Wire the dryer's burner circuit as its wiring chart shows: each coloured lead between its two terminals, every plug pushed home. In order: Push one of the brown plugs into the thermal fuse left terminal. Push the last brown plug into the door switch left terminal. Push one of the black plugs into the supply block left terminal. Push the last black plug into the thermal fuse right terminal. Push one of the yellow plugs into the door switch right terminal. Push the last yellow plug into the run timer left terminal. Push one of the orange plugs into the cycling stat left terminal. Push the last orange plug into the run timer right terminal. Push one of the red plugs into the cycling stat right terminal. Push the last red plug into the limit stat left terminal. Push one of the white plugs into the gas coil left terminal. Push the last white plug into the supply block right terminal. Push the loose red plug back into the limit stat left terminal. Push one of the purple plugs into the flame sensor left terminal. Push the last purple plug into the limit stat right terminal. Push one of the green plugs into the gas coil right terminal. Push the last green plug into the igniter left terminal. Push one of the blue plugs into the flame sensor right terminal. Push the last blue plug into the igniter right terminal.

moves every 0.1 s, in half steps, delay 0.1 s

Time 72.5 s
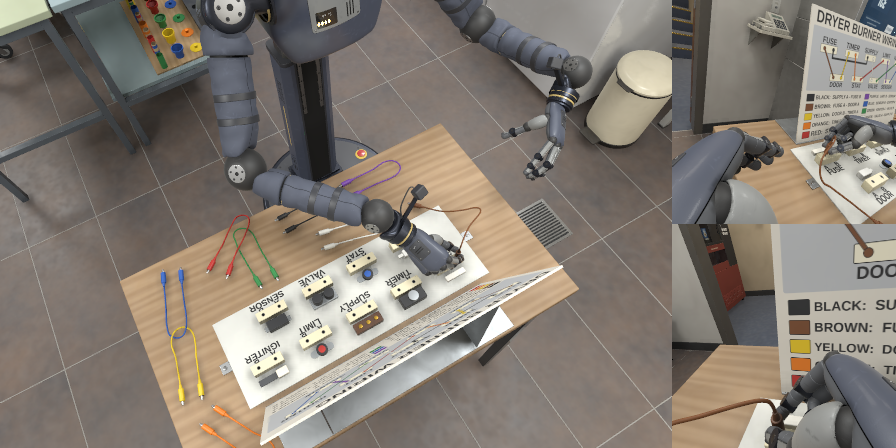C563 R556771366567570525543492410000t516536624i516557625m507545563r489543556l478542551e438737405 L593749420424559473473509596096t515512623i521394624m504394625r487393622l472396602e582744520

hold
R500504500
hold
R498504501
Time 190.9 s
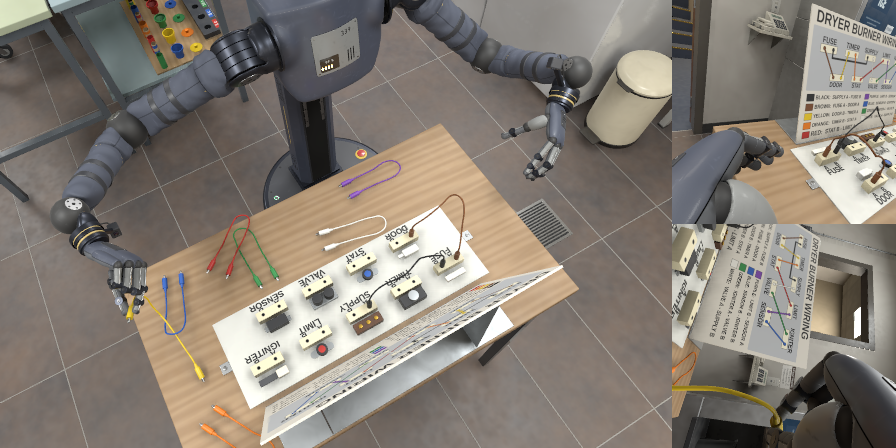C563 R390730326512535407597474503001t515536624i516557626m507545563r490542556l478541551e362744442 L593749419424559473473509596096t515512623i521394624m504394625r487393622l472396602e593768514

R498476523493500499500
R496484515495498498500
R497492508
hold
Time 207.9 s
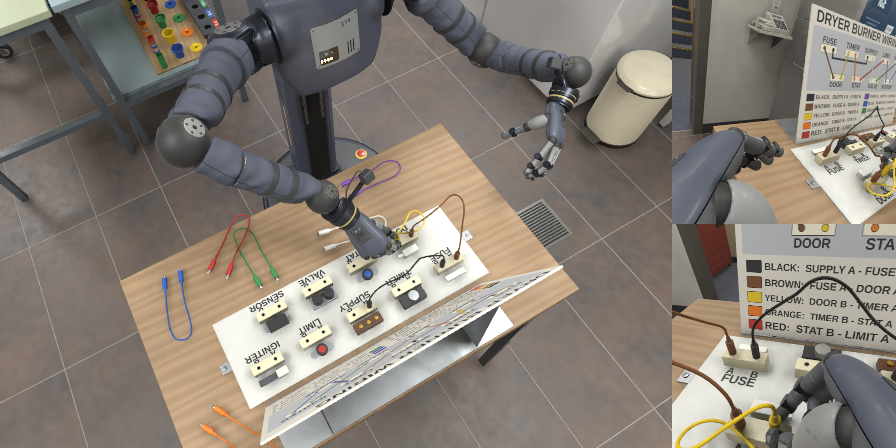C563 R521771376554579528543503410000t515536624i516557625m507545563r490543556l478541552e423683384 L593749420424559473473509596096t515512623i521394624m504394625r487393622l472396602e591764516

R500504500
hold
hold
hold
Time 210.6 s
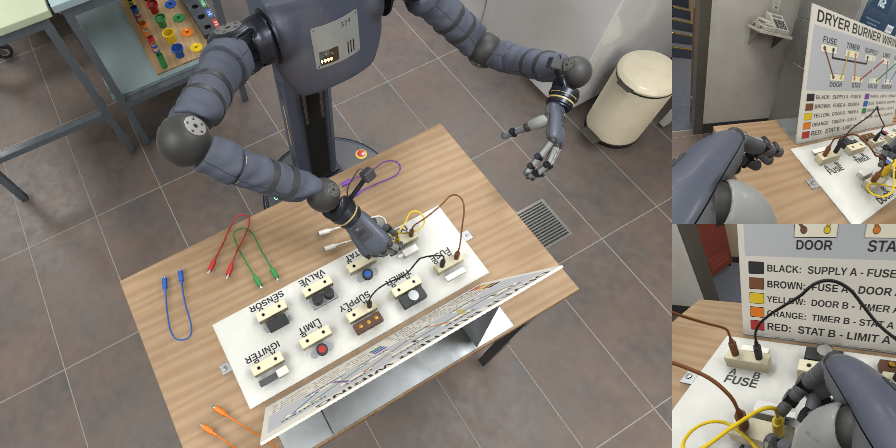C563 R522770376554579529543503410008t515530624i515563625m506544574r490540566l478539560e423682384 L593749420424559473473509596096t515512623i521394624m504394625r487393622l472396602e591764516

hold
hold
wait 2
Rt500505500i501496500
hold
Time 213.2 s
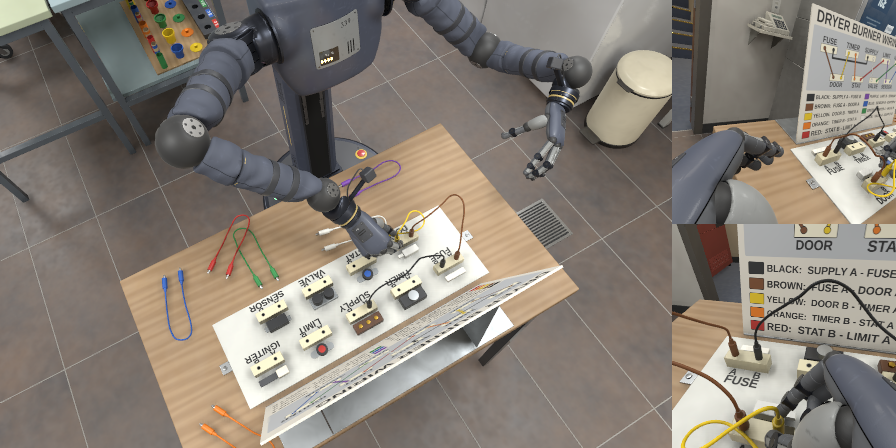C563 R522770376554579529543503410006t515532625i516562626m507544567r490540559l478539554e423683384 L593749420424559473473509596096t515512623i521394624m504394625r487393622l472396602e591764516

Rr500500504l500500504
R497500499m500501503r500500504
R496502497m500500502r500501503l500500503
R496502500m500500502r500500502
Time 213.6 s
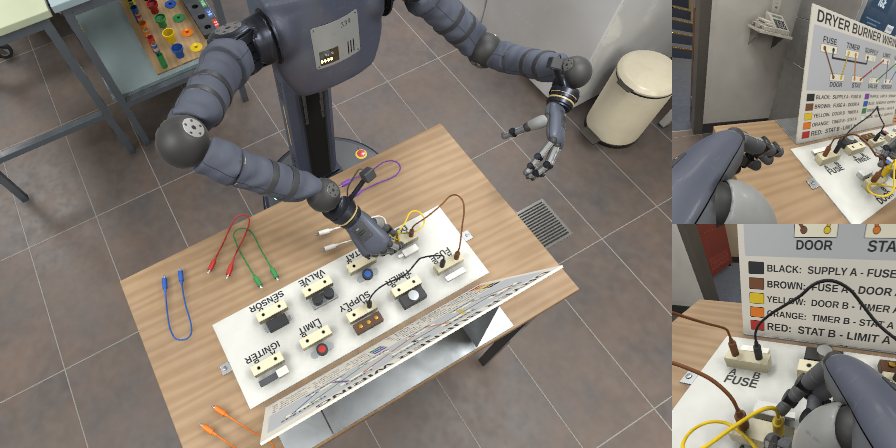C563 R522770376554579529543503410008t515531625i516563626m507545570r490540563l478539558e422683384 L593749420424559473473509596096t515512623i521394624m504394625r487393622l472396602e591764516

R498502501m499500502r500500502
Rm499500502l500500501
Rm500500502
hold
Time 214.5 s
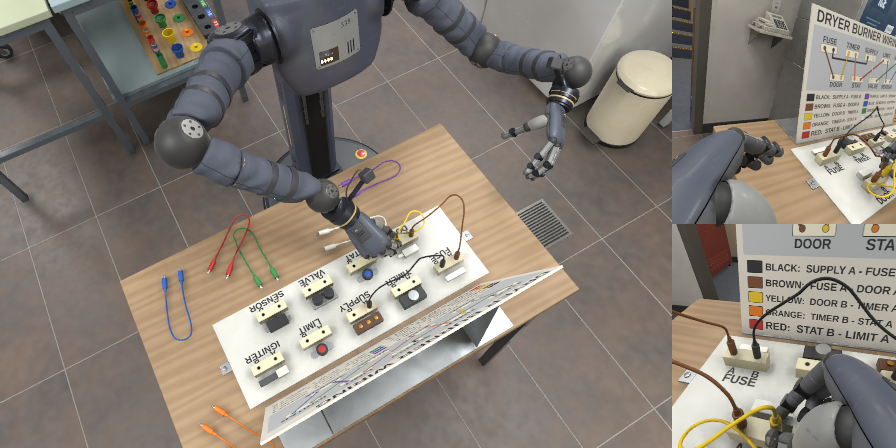C563 R521771376554579529543503410001t515535625i516559627m506543574r490540565l478539559e422683384 L593749420424559473473509596096t515512623i521394624m504394625r487393622l472396602e591764516

Rt501510497i502488496m500500497r500500497l501500497
Rt501510497i502490496
Rm500500497
Rm500500497r500500497l501500498
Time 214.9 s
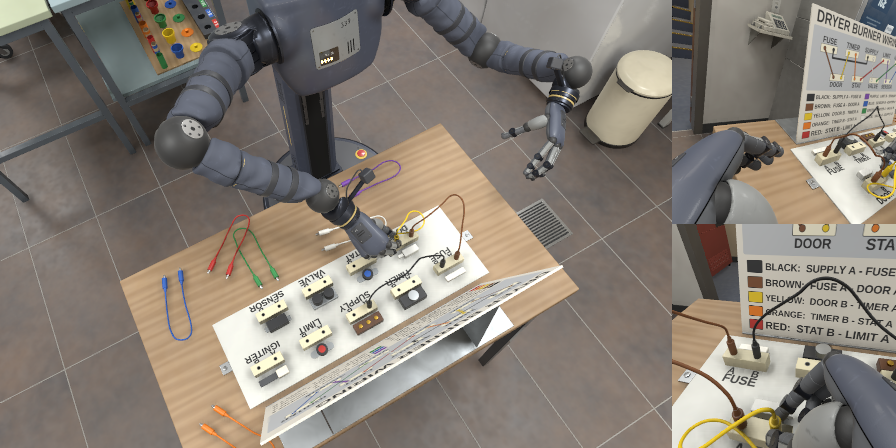C563 R521771376554579529543503410000t515535625i516557626m506543572r491540563l479539557e422683384 L593749420424559473473509596096t515512623i521394624m504394625r487393622l472396602e591764516

Rm500500497l500500498
hold
Rm500500497r499500497l500500498
hold
R500500500t502514495i502486495m500500497l500501498
R500502500t503519493i503482493m500500497r500501498e506496499
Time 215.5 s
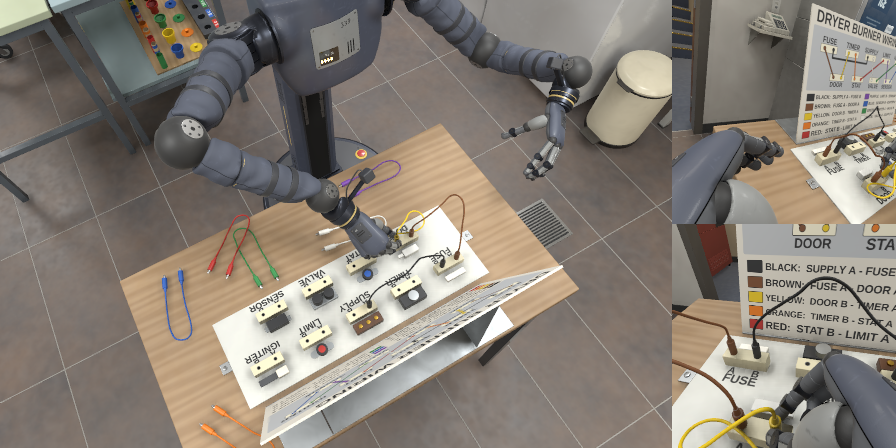C563 R521771376554579529543503410000t515535624i516557626m506544567r490540558l479539553e422683384 L593749420424559473473509596096t515512623i521394624m504394625r487393622l472396602e591764516

R500504500m500500497l500501499
R503506501i503481493m500501498l500501499e511496499
R503508501m500501498r500501499l500501499
R503510501e513498498
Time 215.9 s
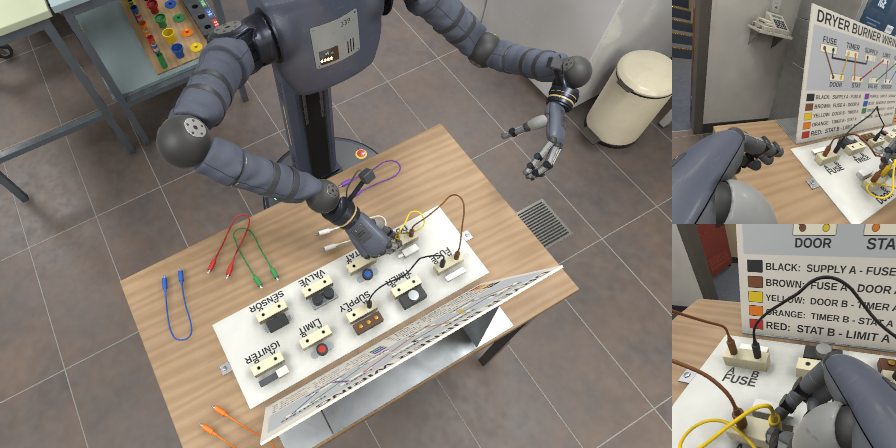C563 R522771376554579528543503410000t516536624i516557626m506545563r490541557l478541552e424683384 L593749420424559473473509596096t515512623i521394624m504394625r487393622l472396602e591764516

hold
R501510502r500501499l500501499
hold
hold
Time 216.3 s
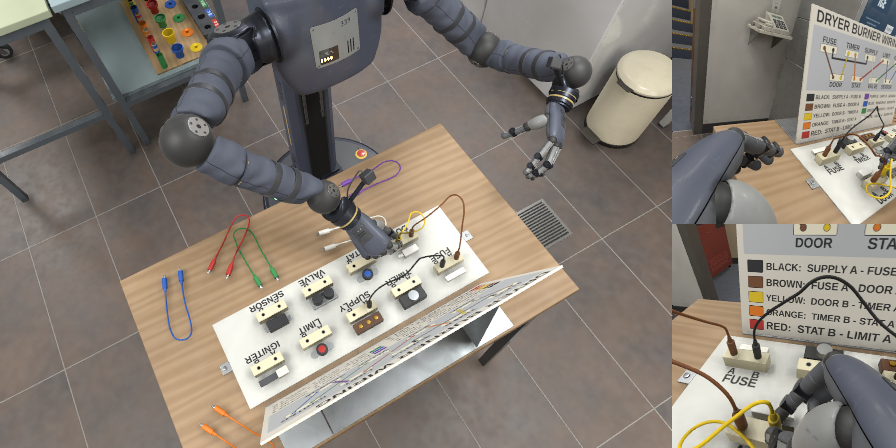C563 R522772376554579528543503410000t517536624i516557626m506545563r490542556l478542551e425682384 L593749420424559473473509596096t515512623i521394624m504394625r487393622l472396602e591763516

hold
R498510501t500517494r500501500
R498512501e506502499
R498516501
R499516503e511502499
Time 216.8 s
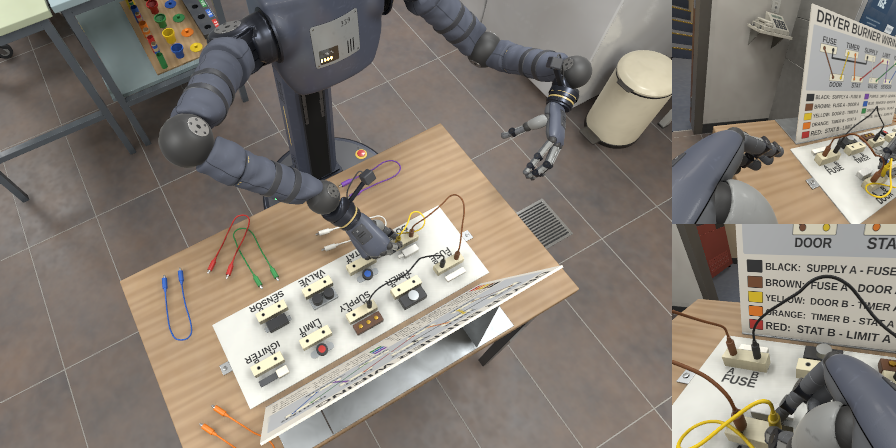C563 R522772376554579528543503410000t517536624i516557626m506545563r490543556l478542551e425682384 L593749420424559473473509596096t515512623i521394624m504394625r487393622l472396602e591763516

hold
R499514503
hold
hold
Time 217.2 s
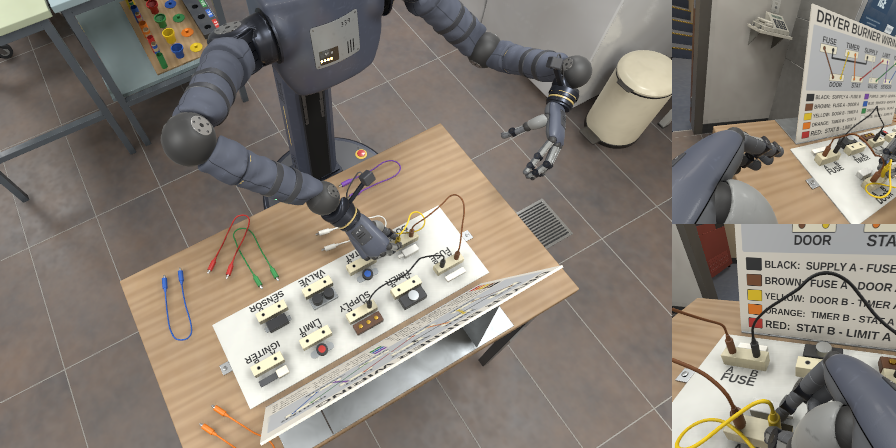C563 R522773376554579528543503410000t517536624i516557626m506545563r490543556l478542551e426682384 L593749420424559473473509596096t515512623i521394624m504394625r487393622l472396602e591764516

R499512503t498517494i503481492
R500514504
Re508502498
hold
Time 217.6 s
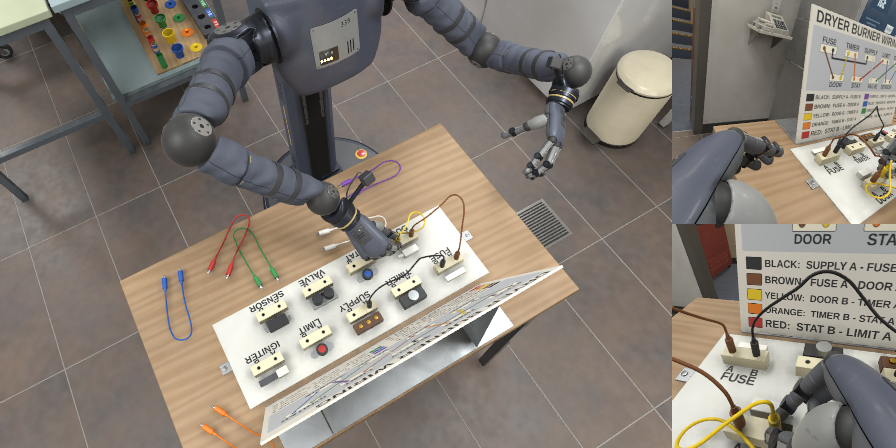C563 R522773376555579528543502410000t517536624i516556626m506545563r490543556l478542551e426682384 L593749420424559473473509596096t515512623i521394624m504394625r487393622l472396602e591764516

hold
hold
R499508503
R499506503
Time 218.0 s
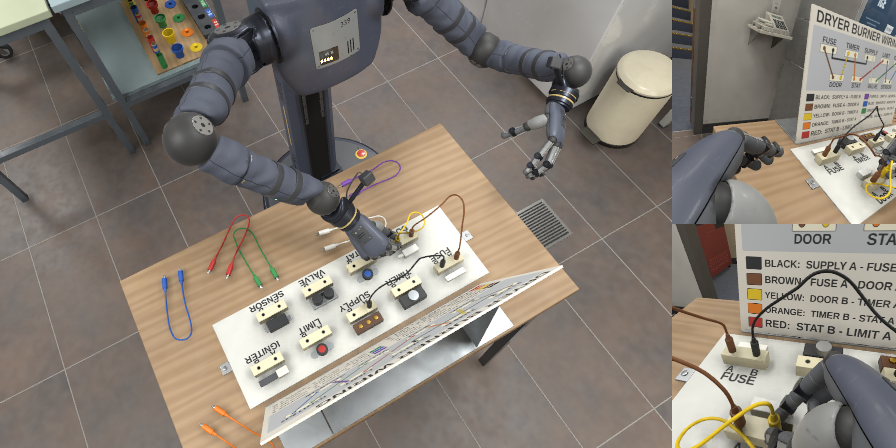C563 R522773376555579528543503410000t516536624i516556626m506545563r490543556l478542551e426681384 L593749420424559473473509596096t515512623i521394624m504394625r487393622l472396602e591764516

R500502504e495504498
R500498504
R499496503e493504499
R499494503
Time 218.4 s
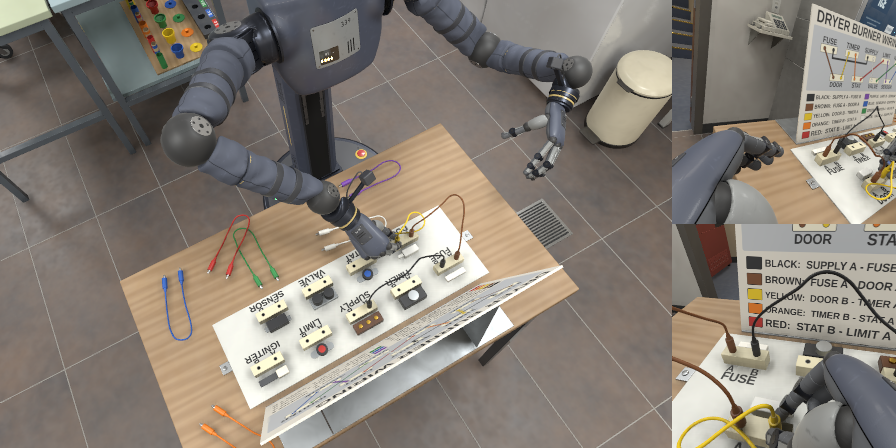C563 R522772376554579528543503410000t515536624i516556626m506545563r490543556l478542551e425682384 L593749419424559473473509596096t515512623i521394624m504394625r487393622l472396602e591763516

R499494503
hold
hold
hold
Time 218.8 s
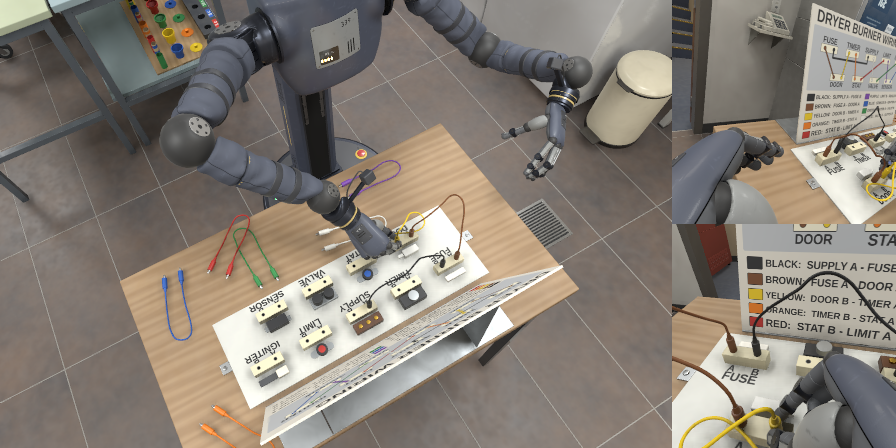C563 R522772376554579529543503410000t514536624i516556626m506545563r490543556l478542551e425682384 L594749419424559473473509596096t515512623i521394624m504394625r487393622l472396602e591763516

hold
Rt502517494i503482493
Rt501508497i501491497
Rt500499500i500501500
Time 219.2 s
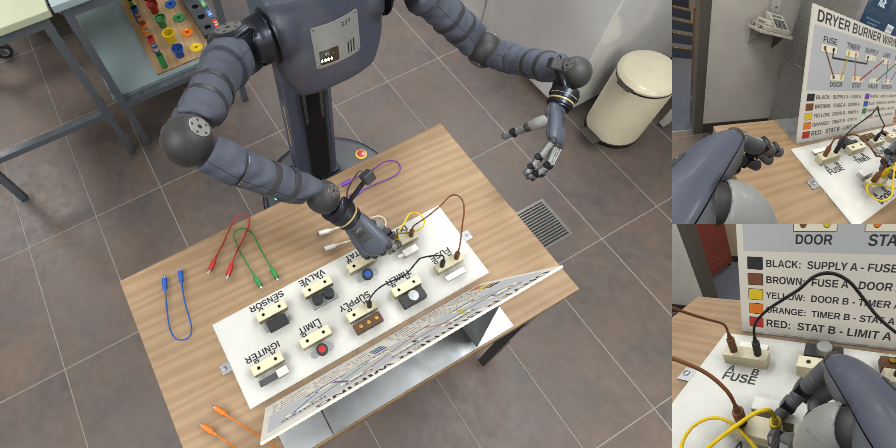C563 R522772376554579529543503410000t513536624i516557626m506545563r490543556l478542551e425682384 L594749419424559473473509596096t515512623i521394624m504394625r487393622l472396602e591763516

Rt500498500i500501500
Rt501497500i500502500
Rt501497500i500503500
Rt501494500i499507499m500499503r500498502l501499502
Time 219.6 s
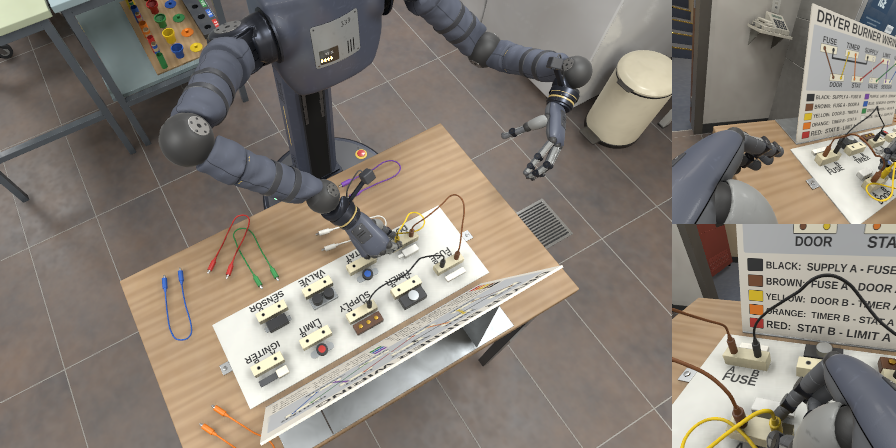C563 R522772376554579528543503410004t513533624i516559626m506545563r490543556l478542551e425681384 L593749420424559473473509596096t515512623i521394624m504394625r487393622l472396602e591763516

Rt501496500m500500504r500497504l500499503
Rt501498500m500497506r500498506l500498503
Ri500501500m500499506l501498506
Rm500500504r500500503
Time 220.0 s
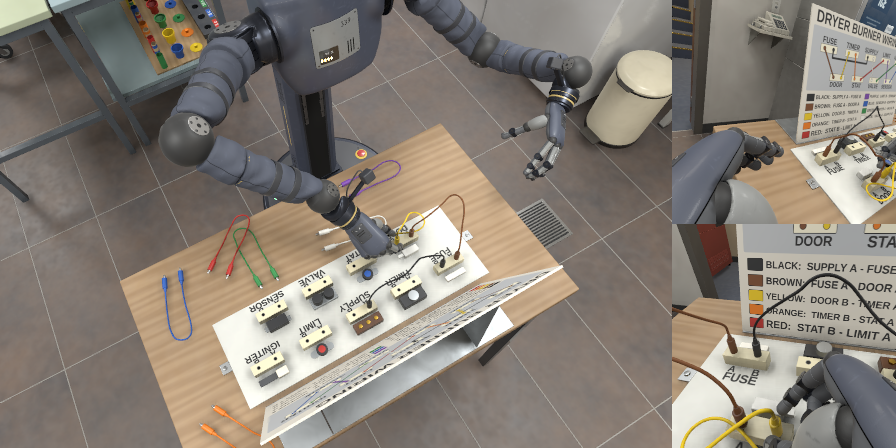C563 R522772376554579529543503410010t514529624i515565625m506543568r490540561l478540554e425681384 L593749420424559473473509596096t515512623i521394624m504394625r487393622l472396602e590763516

Rm500501504r500500502l500500503
Rm500501503r500500502l500500502
Rr500500502
Rm500500502r500500502
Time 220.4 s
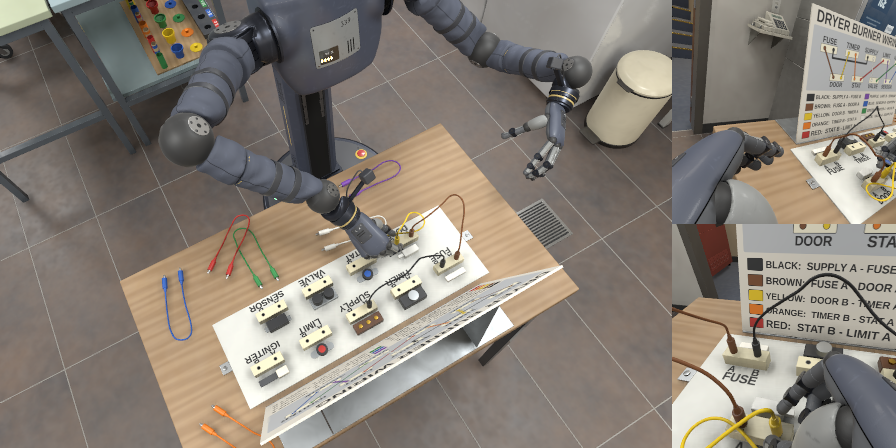C563 R522772376554579529543503410010t515529624i515565625m506543573r490540565l479539559e425681384 L593749420424559473473509596096t515512623i521394624m504394625r487393622l472396602e591763516

Rr500500502
R496494497
R490488494e482496504
R485482492
R484480494
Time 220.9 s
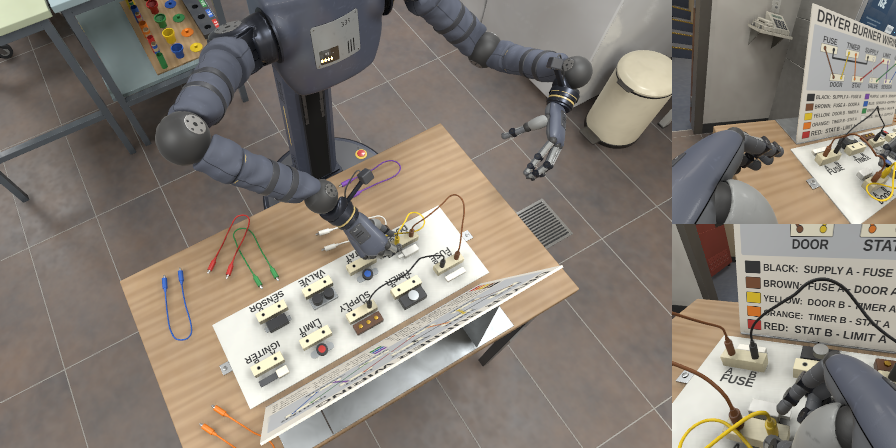C563 R520770375554579529543503410010t515529624i515565625m507543574r490540566l479539559e422680385 L593749420424559473473509596096t515512623i521394624m504394625r487393622l472396602e591763516

R486480493e477490509
R486480493
R490484494
hold
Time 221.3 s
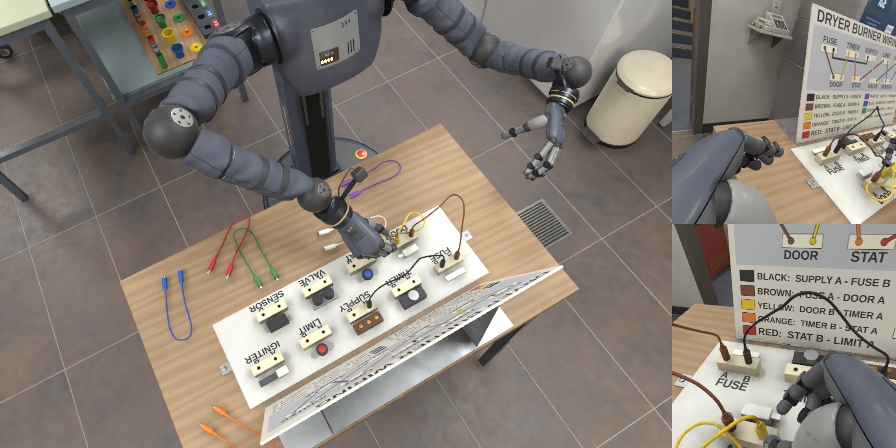C563 R517765374554579529543503410010t515529624i515565625m507543574r490540566l479539559e418678387 L593749420424559473473509596096t515512623i521394624m504394625r487393622l472396602e591764516

hold
hold
R500498500
R498494501e495498498 Le498494501
R498486501e495490498 Le495488503
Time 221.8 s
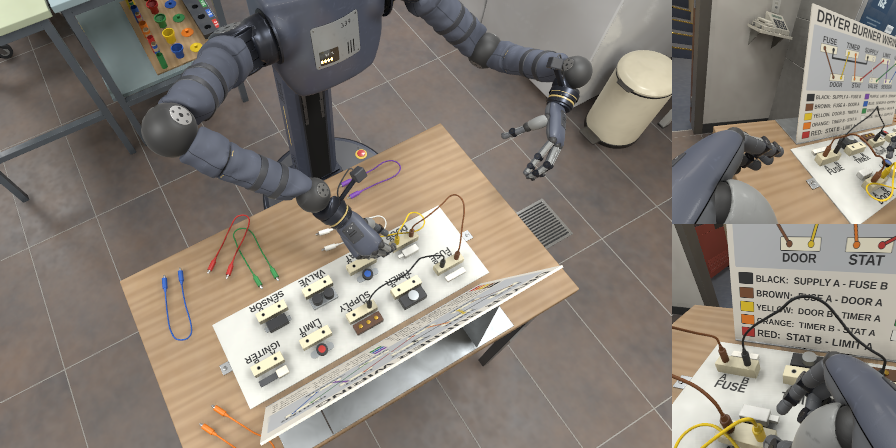C563 R517765374554579529543503410010t515529624i515565625m507543574r490540566l479539559e418677387 L593749420424559473473509596096t515512623i521394624m504394625r487393622l472396602e591763516

R500480500e499482498 L500502500e493484503
R500474500e502476499 Le491484504
R501470502e500470500 Le489480505
R501464502e500464500 Le487476506
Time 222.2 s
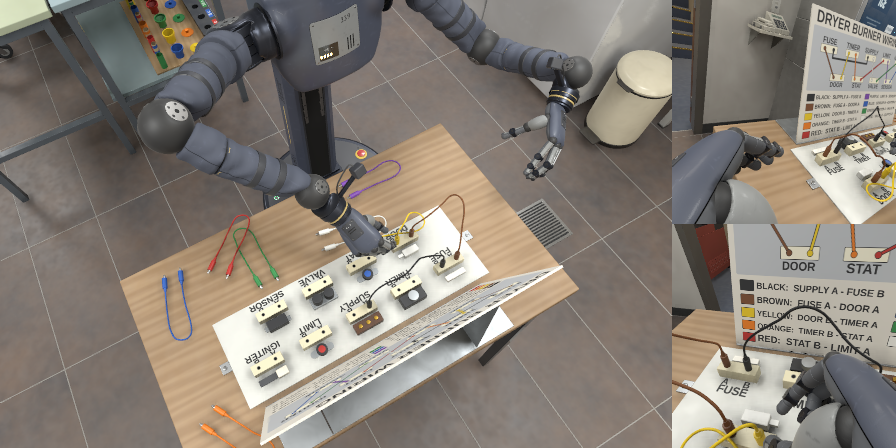C563 R517760374554579529543503410010t515529624i515565625m507543574r490540566l479539559e417672387 L594749419424559473473509596096t515512623i521394624m504394625r487393622l472396602e589760517

R500462500e500462500 Le487472506
R500460500e500460500 Le487470506
R500458500e500458500 Le487470504
R500458500e500458500 Le487470504
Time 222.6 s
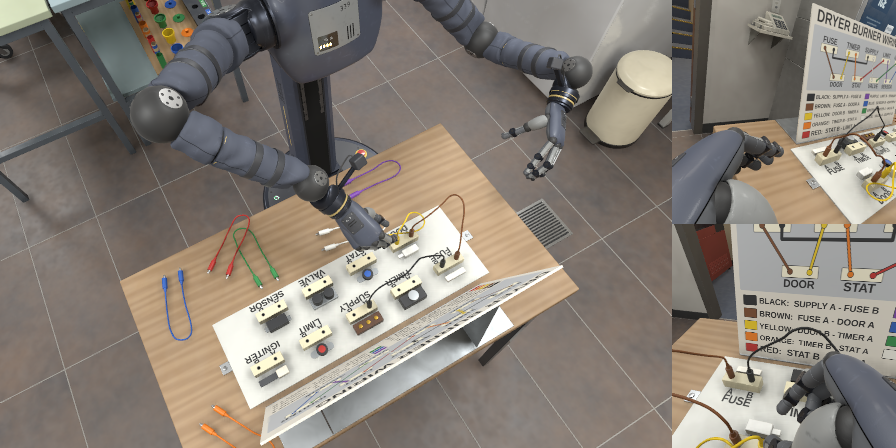C563 R517752374554579529543503410010t515529624i515565625m507543574r490540566l479539559e418663387 L594749419424559473473509596096t515512623i521394624m504394625r487393622l472396602e586754518

R500458500e500458500 Le487470504
R500460500e500460500 Le488468503
R500464500e500464500 Le490470503
R500470500e500470500 L498500501e491476500
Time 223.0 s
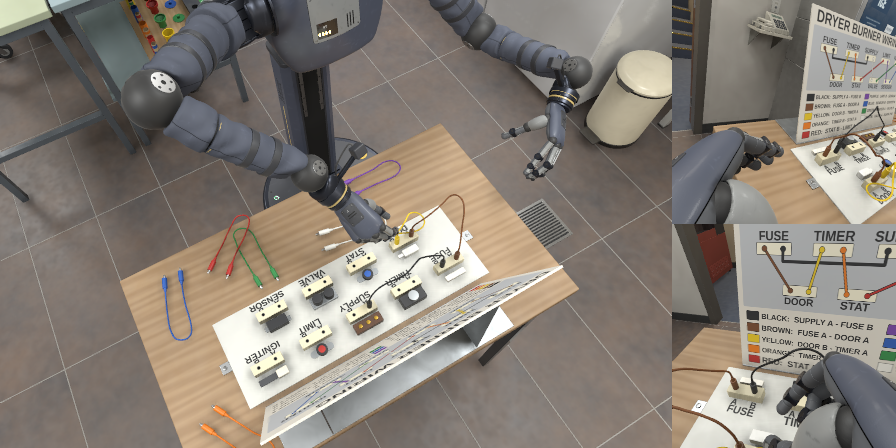C563 R517743374554579529543503410010t515529624i515565625m507543574r490540566l479539559e418655387 L594749420424559473473509596096t515512623i521394624m504394625r487393622l472396602e583747519

R500476500e500476500 Le493480499
R500480500e500480500 L500498500e496484500
R498486501
R498492501 L500498500
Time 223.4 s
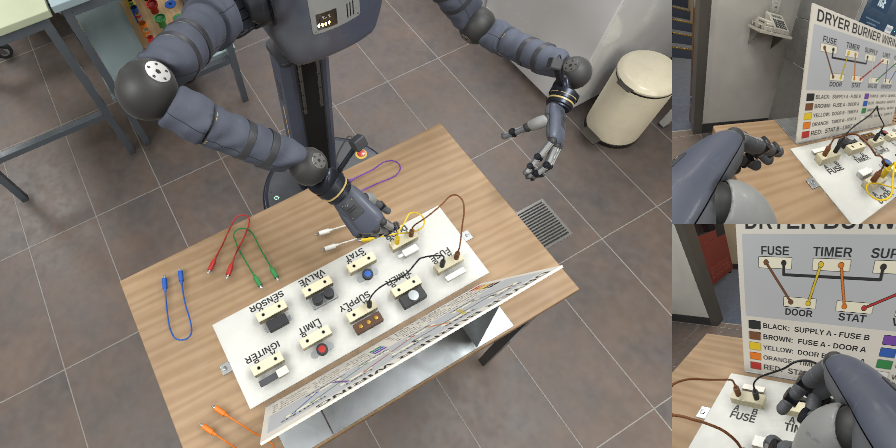C563 R517738374554579528543503410010t515529624i515565625m507543574r490540566l479539559e418651387 L593749420424559473473509596096t515512623i521394624m504394625r487393622l472396602e582744519

hold
hold
hold
hold
R496496495498502501500
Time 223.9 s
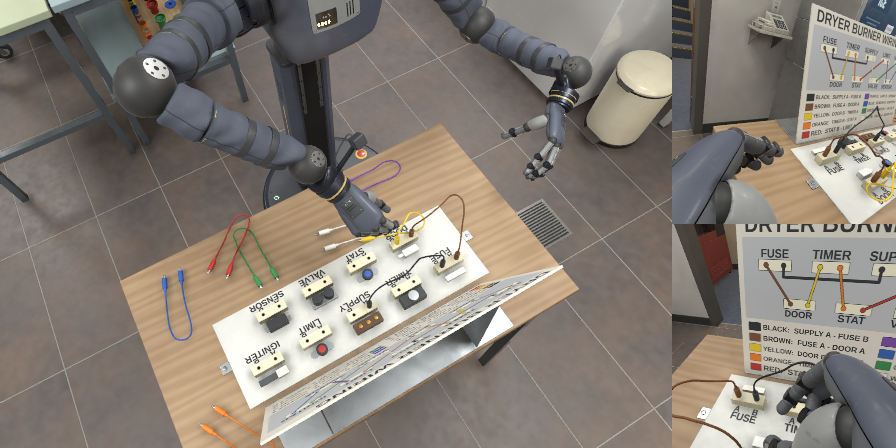C563 R517738374554579529543503410010t515529624i515565625m507543574r490540566l479539559e417650387 L593749419424559473473509596096t515512623i521394624m504394625r487393622l472396602e582744519

R484492485494504501500
R469486473489506501500
R452480461486508502500e453496513
R437474452483510506500e441496520
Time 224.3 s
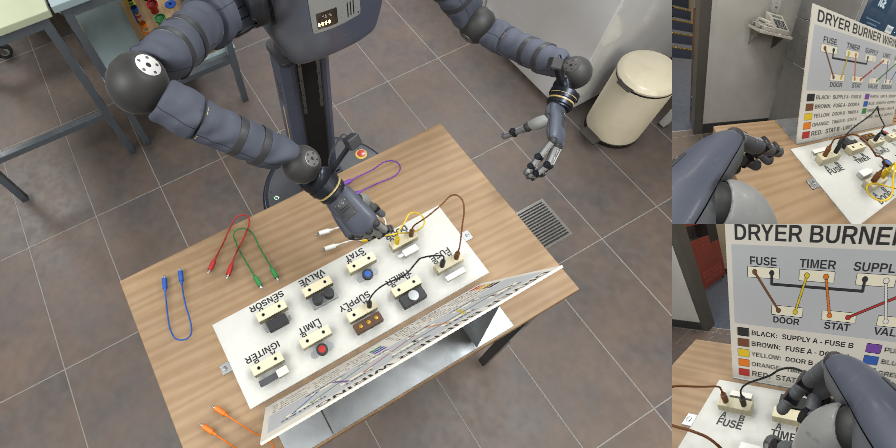C563 R511735368554582520539497408010t515529624i515565625m507543574r490540566l479539559e411649389 L594749420424559473473509596096t515512623i521394624m504394625r487393622l472396602e582744519

R425472449481512507500
R414470450479514508500e421504533
R407470454478516510500e411514540
R400476463481516511500e410524548
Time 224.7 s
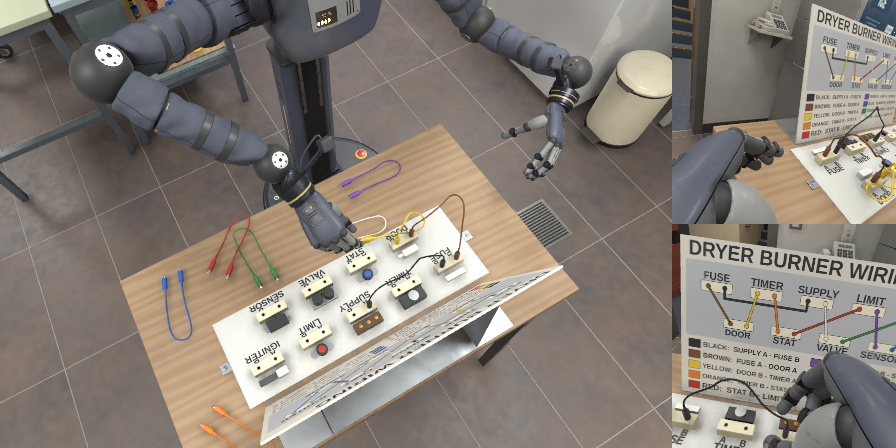C563 R493729357550586502530485406010t515529624i515565625m507543574r490540566l479539559e394650396 L594749419424559473473509596096t515512623i521394624m504394625r487393622l472396602e582743519

R399484475484516512500e410536552
R405492488488514512500e413550555
R415502503493510512500e420562556
R431512518497504512500e428576554
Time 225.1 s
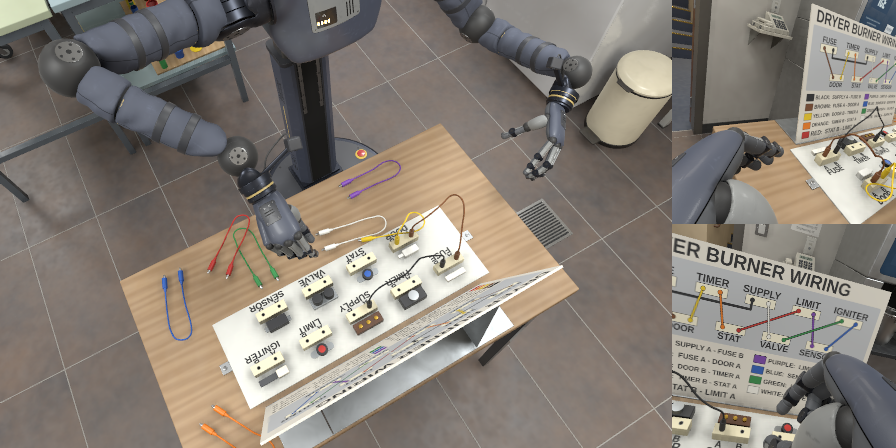C563 R472727353542590490522479405010t515529624i515565625m507543574r490540566l479539559e376661408 L593749420424559473473509596096t515512623i521394624m504394625r487393622l472396602e582744519

R450518530501498511500
R472522542504492509500
R487524542506492508500e472604538
R483528519509498509500e487604528
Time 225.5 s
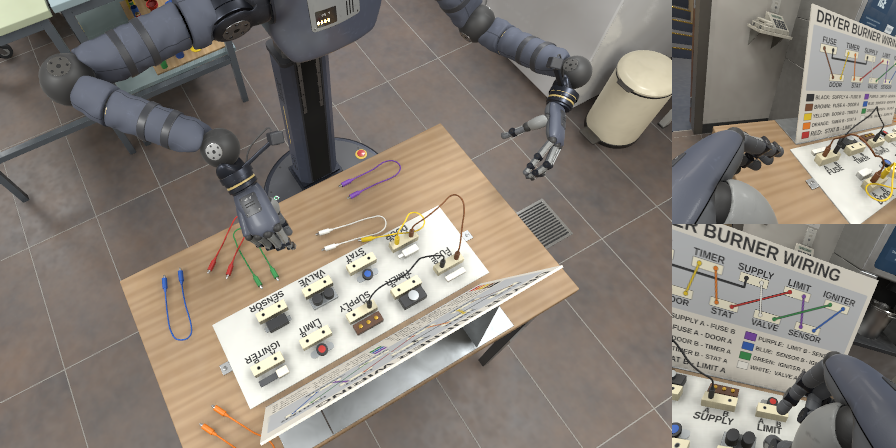C563 R464732362536593494527483405010t515529624i515565625m507543574r490540566l479539559e366681418 L593749420424559473473509596096t515512623i521394624m504394625r487393622l472396602e582744519

R480532501511504510500e501596520
R489530496512504507500e513588509
R503530505514500507500e521582503
R515528513516496506500e528574498
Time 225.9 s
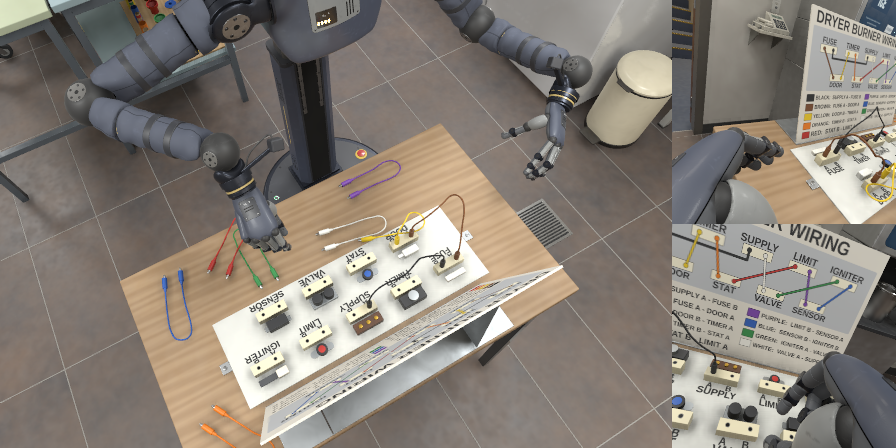C563 R463739362531595503526494404010t515529624i515565625m507543574r490540566l479539559e368701420 L593749419424559473473509596096t515512623i521394624m504394625r487393622l472396602e582744519

R523520516513492505500e530562492
R525516515511490504500e529552491
R522512514508490503500e525538492
R519506511505492502500
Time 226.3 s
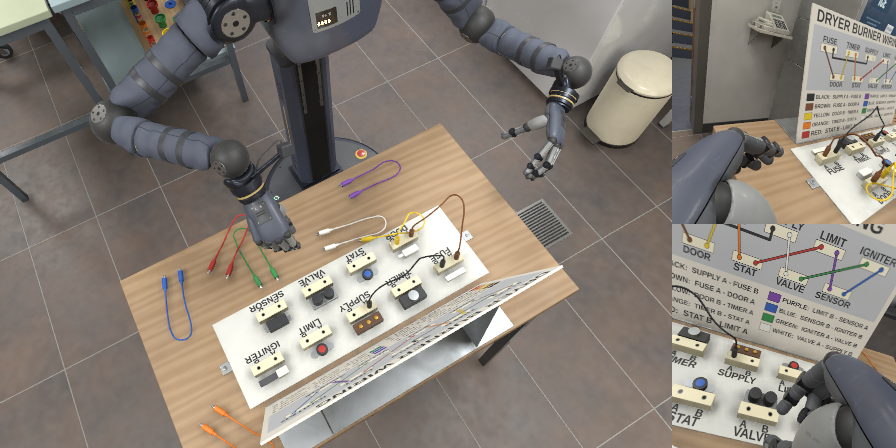C563 R467742365528595511532502405010t515529624i515565625m507543574r490540566l479539559e374712419 L593749419424559473473509596096t515512623i521394624m504394625r487393622l472396602e582743520

R511504508504494500500e512516497
hold
hold
hold
